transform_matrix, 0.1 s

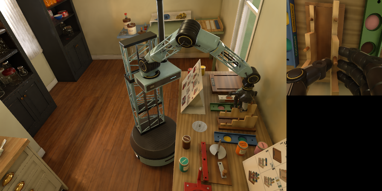R 676 361 133, 0 1 -100, -78 63 0, 7, tips 0 -16 175, 30 14 177, 0 14 177, -30 15 177. Base. Camera 1201 -566 1084, -71 29 -64, 47 87 -12
matrix: -0.628 -0.779 0.001 0.676 -0.779 0.628 0.008 0.361 -0.007 0.004 -1.000 0.133; gripper: 0.007; thumb: 0.000 -0.016 0.175; index: 0.030 0.014 0.177; middle: 0.000 0.014 0.177; ring: -0.030 0.015 0.177
base: 0.000 0.000 0.000

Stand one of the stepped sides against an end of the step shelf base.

matrix: -0.627 -0.779 -0.001 0.675 -0.779 0.627 0.007 0.361 -0.005 0.005 -1.000 0.160; gripper: 0.000; thumb: 0.000 0.000 0.167; index: 0.030 0.006 0.175; middle: 0.000 0.004 0.174; ring: -0.030 0.004 0.174
